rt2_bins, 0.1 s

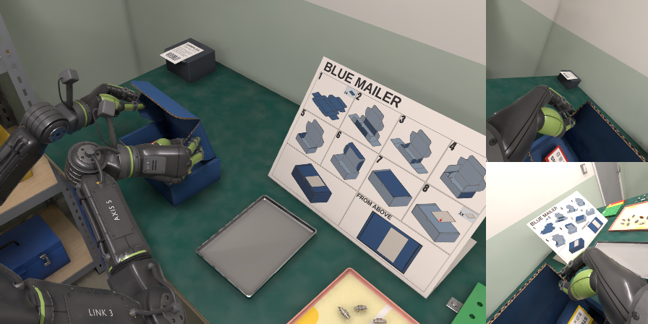R 532 -59 942, 88 24 -41, 26 -96 0, 1, tips 17 37 124, 25 54 127, 6 52 126, -10 41 56, -21 41 51. L 562 139 942, 76 -49 -42, -55 -84 -1, 0, tips 17 -38 124, 25 -54 126, 6 -52 125, -10 -42 56, -22 -41 51. Base. Camera 84 -544 1506, 57 45 -69, 61 -79 0

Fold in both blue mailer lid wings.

0 124 128 124 128 128 128 254 128 128 128 128 128 128 128 128 128 128 128 128 128 128 128 124 129 123 128 128 128 255 128 128 128 128 128 128 128 128 128 128 128 128 128 128 128 128 128 128
